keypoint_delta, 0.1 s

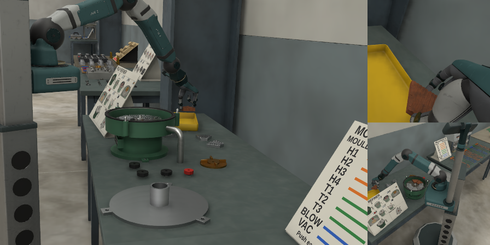R 34 372 1935, -8 98 16, 90 0 44, 30, tips 16 16 124, 17 76 125, 6 45 63. Base. Camera 482, 1 23 97, 100 -4 0

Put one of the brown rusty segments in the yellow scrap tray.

R498525497515499509487499495t503533491i502467490m500500500 B500500500
